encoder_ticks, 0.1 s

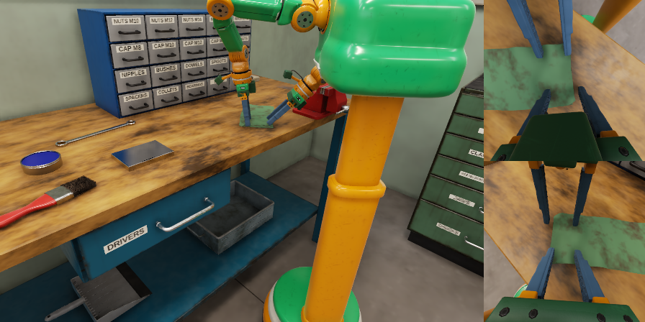R joints 58 -13 -114 86 -149 37 41, 208 230 904, 5 67 -74, 100 -7 0, 37. L joints 16 101 -65 121 85 -38 -74, 202 312 903, 2 -18 -98, -100 7 -3, 52. Torso joints 899. Camera -830 361 1293, 88 -3 -48, -1 -100 4
2707,1898,751,3021,358,2474,2509,37,2232,3200,1304,3424,3014,1620,1208,52,899

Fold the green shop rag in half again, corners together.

2699,1898,747,3011,352,2467,2507,37,2228,3189,1302,3416,3004,1624,1212,52,899
